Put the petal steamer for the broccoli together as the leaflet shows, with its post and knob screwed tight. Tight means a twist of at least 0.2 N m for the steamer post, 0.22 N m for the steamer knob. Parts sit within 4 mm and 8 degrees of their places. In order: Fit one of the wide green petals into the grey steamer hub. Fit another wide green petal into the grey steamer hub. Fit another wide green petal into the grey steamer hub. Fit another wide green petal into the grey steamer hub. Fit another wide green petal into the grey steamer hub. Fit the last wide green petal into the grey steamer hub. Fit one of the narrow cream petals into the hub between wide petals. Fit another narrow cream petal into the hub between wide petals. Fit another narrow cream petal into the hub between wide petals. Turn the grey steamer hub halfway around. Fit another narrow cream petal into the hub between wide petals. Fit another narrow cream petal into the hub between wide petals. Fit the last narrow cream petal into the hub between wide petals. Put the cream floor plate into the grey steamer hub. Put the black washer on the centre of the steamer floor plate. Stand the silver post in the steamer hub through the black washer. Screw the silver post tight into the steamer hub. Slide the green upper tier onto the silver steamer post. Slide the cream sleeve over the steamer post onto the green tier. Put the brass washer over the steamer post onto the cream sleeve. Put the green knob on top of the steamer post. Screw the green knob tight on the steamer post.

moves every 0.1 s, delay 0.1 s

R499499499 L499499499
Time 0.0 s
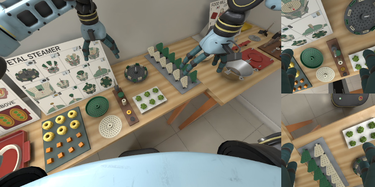C558 R553577325500600500401500488112t519434631i519566631m481566631r481434631e605514270 L454582350500600500599500512112t519566631i519434631m481434631r481566631e407540290 E493558

E510495
E535482
L500500498 E568465
E596451
R500500498 E606445
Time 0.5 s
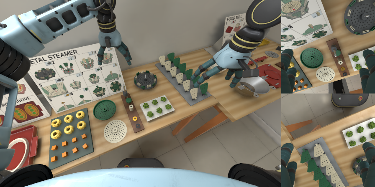C555 R566576317500600500400500500112t519434631i519566631m481566631r481434631e612513256 L471581353500600500600500500112t519566631i519434631m481434631r481566631e418539299 E503553

E595451
E566466
R499499499
hold
hold
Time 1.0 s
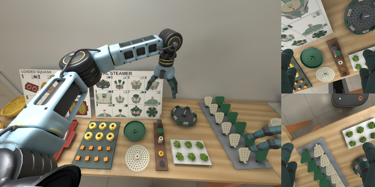C542 R597582279500600500409500541112t519434631i519566631m481566631r481434631e614519205 L525587351500600500591500459112t519566631i519434631m481434631r481566631e454545324 E525542

hold
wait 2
L490499497
L479499495
L463498492
L451499490
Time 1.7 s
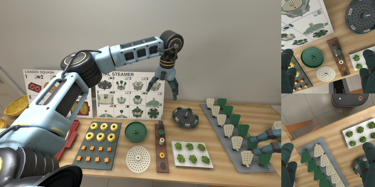C542 R598582278500600500409500542112t519434631i519566631m481566631r481434631e613519203 L524587350500600500591500458112t519566631i519434631m481434631r481566631e453545325 E526541

L444500488
L442501487
L442501486
L443500485
L442500484
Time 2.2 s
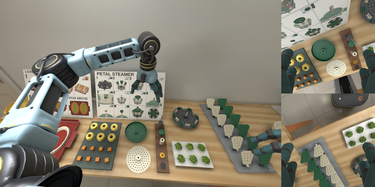C542 R598582278500600500409500542112t519434631i519566631m481566631r481434631e614519203 L504587346501600501591500458112t519566631i519434631m481434631r481566631e432547323 E526541

L442501484
L441501484
L441501484
L441501484
L443501484
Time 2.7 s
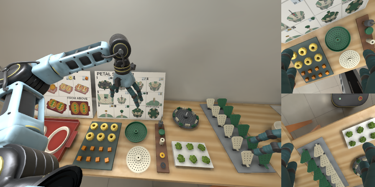C542 R598582278500600500409500542112t519434631i519566631m481566631r481434631e614519203 L481587339501600501591500458112t519566631i519434631m481434631r481566631e411550314 E526541

L451501487
L462501490
L477500494
hold
hold
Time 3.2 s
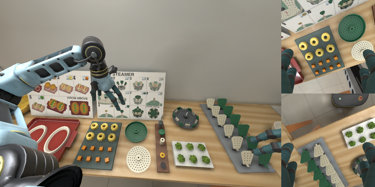C542 R598582278500600500409500542112t519434631i519566631m481566631r481434631e614519203 L463588335500600500591500458112t519566631i519434631m481434631r481566631e397553301 E526541

L499500499
hold
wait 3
L499499498
hold
hold
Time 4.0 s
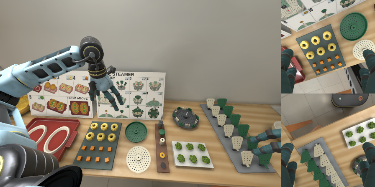C542 R598582278500600500409500542112t519434631i519566631m481566631r481434631e614519203 L462588334500600500591500458112t519566631i519434631m481434631r481566631e396553301 E526541

hold
L500499499
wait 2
R500498499 L500497499
R500491499e500491501 L500491499e500490500
R500482499e500482501 L500482499e500481500
R500472499e500474501 L500472499e500473500
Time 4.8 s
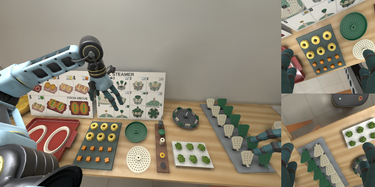C542 R598581278500600500409500542112t519434631i519566631m481566631r481434631e614518203 L462587334500600500591500458112t519566631i519434631m481434631r481566631e396553301 E526541

R500467498e499471500 L499467498e501470501
R500468498e499471500 L500468499e501471501
R500470499e499472501 L500470499e501472501
R499474499e500473501 L500474499e501474501
R499480499e501475502 L500480499e499476499
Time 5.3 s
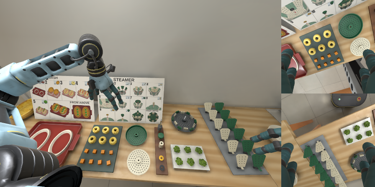C542 R598577275500600500411500545112t519434631i519566631m481566631r481434631e611515200 L463583335500600500590500456112t519566631i519434631m481434631r481566631e397549304 E526541

hold
hold
R500499499
hold
hold
hold
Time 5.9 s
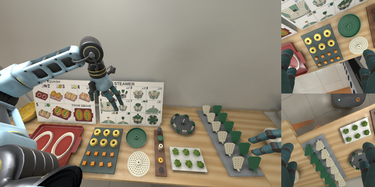C542 R599577278500600500410500544112t519434631i519566631m481566631r481434631e614513203 L464582337500600500590500456112t519566631i519434631m481434631r481566631e398548304 E526541

hold
B503496504
B508486514
B515475526
L505499499 B521464537
B527456545
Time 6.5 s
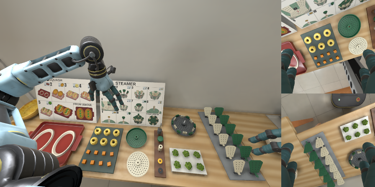C542 R601576280500600500410500543112t519434631i519566631m481566631r481434631e618513205 L465583337500600500590500457112t519566631i519434631m481434631r481566631e401548304 E526541

B532449552
B535446556
B536445558
B535446556
B532449553
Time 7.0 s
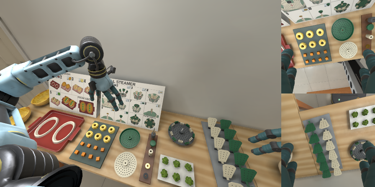C541 R598579276500600500410500544112t519434631i519566631m481566631r481434631e611516202 L463585335500600500590500456112t519566631i519434631m481434631r481566631e396550303 E526541

B528455546
B523464538
B516474527
B509485516
hold
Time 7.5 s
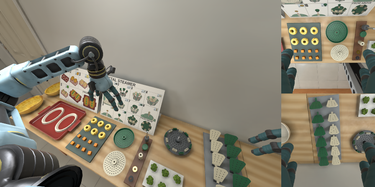C542 R597577273499600500410499544112t519434631i519566631m481566631r481434631e610513198 L462582331499600500590501456112t519566631i519434631m481434631r481566631e394547298 E526541

hold
hold
hold
hold
E498501
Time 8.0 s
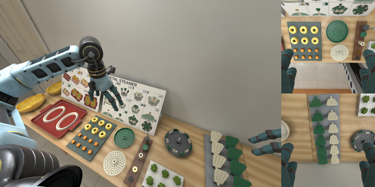C541 R599576277500600500410500545112t519434631i519566631m481566631r481434631e614513202 L465582336500600500590500456112t519566631i519434631m481434631r481566631e399547304 E526541

E483508
E455521
E421536
E397548
E390551
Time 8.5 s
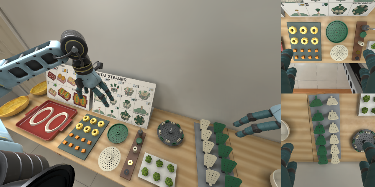C544 R592579287500600500407500535112t519434631i519566631m481566631r481434631e614516213 L452585332500600500594500465112t519566631i519434631m481434631r481566631e390550294 E518545

E405544
E436529
hold
hold
hold
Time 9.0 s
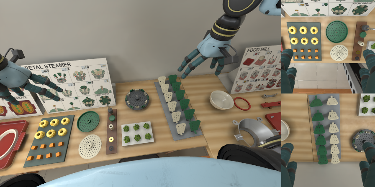C557 R556574324500600500401500489112t519434631i519566631m481566631r481434631e608511269 L410580300500600500599500512112t519566631i519434631m481434631r481566631e372545237 E492557

hold
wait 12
R503500499
R508502499501502499500
R518505500501503498500e505502493
R528510500502505497500e508502488
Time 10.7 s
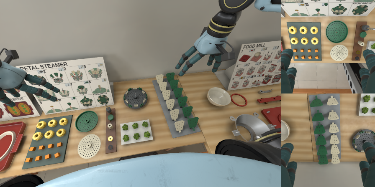C558 R554574326500600500401500486112t519434631i519566631m481566631r481434631e608511272 L409579298500600500599500515112t519566631i519434631m481434631r481566631e372545234 E491557

R538514499502507496500e511504483
R546519497503509495500e514507479
R552524493502510495500e517511475
R553530488502509495500e518516473
R551537484501508495500e519520473
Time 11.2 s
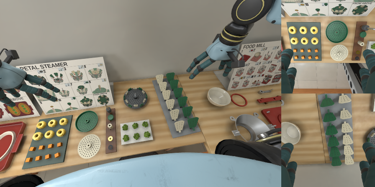C558 R571581325505600503400505498112t519434631i519566631m481566631r481434631e615515262 L409579298500600500599500515112t519566631i519434631m481434631r481566631e372545234 E491557

R545543480500506496500e519525475
R536547476499504498500e518529477
R524551474498501500500e517533481
R511552472498498501500e515536485
R499552472497495502500e513538491
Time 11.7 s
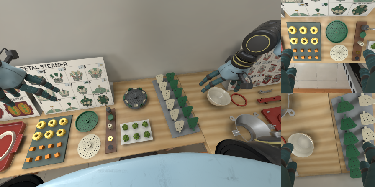C558 R589601320507600502400507503112t519434631i519566631m481566631r481434631e625528256 L411581300500600500599500516112t519566631i519434631m481434631r481566631e375546235 E491557

R488549474498492502500e511539496
R480545476498490503500e508537500
R475539479499489503500e505534504
R473533481499488503500e503529506
R474527483500489503500e502524507
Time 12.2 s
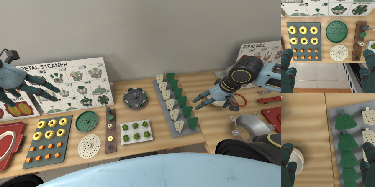C558 R584619312504600500400504493112t519434631i519566631m481566631r481434631e628540255 L411581300500600500599500516112t519566631i519434631m481434631r481566631e375547235 E491557

R477521486500490503500e501519507
R481515489500492502500e500514506
R486510491500493502500
hold
R496502497
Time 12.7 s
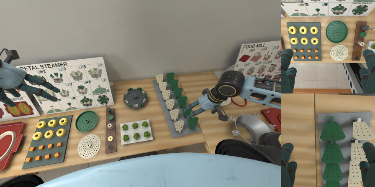C558 R573626303500600500402500480112t519434631i519566631m481566631r481434631e625546254 L409580298500600500599500515112t519566631i519434631m481434631r481566631e372545234 E491557

hold
hold
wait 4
R500499498
hold
hold
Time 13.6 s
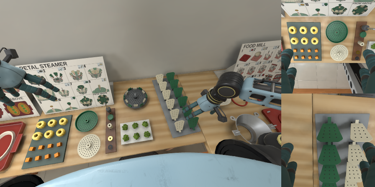C558 R572626303499600500402499478112t519434631i519566631m481566631r481434631e625546254 L409579298500600500599500515112t519566631i519434631m481434631r481566631e372545234 E491557

hold
R500506497t500504500i500495500m500495500r500505500
R500512495500501500500t500512500i500488500m500488500r500512500
R499517492t500512500
R498517491500501499500t500511500i500489500m500489500r500511500
R498512492t500511500i500489500m500489500r500511500
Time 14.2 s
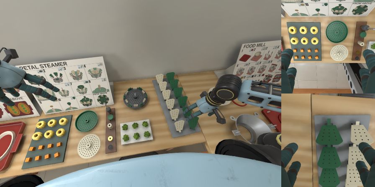C558 R572629301500600500402500479097t519444631i519557632m481557632r481443632e625546254 L409579298500600500599500515112t519566631i519434631m481434631r481566631e372545234 E491557

Rt500510500i500489500m500489500r500511500
Rt500508501i500487501m500487501r500513501
Rt500503500i500498500m500498500r500502500
R500500499t500508500i500489500m500489500r500511500
Rt500520497i500472495m500472495r500528495
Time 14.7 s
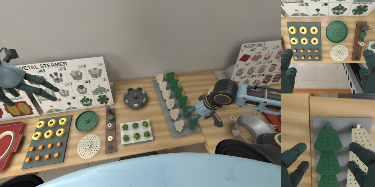C558 R571632300500600500402500479070t519456632i519543632m481543632r481457632e625547255 L409579298500600500599500515112t519566631i519434631m481434631r481566631e372545234 E491557

Rt500504499i500492499m500492499r500508499
Rt500493499i500508499m500508499r500492499
Rt500487501i500517501m500517501r500483501
hold
hold
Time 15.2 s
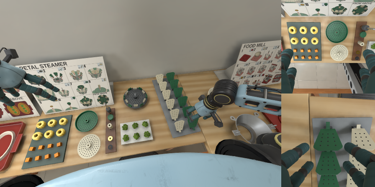C558 R571632300500600500402500479063t519459631i519538631m481538631r481462631e625547255 L409579298500600500599500515112t519566631i519434631m481434631r481566631e372545234 E491557

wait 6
R500500499
R500502497
R501505496
R501506495
R501507495
